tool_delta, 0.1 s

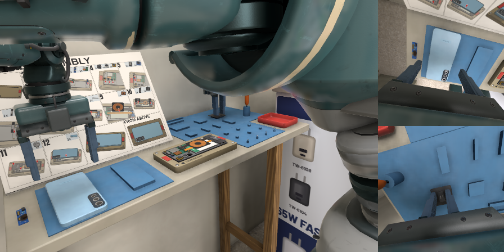R 101 246 904, 0 100 0, -79 0 -61, 22. L -244 197 414, 0 100 0, 80 0 61, 92. Base. Camera 271, -2 31 95, 100 6 0

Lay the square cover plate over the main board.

R496499501499500499500
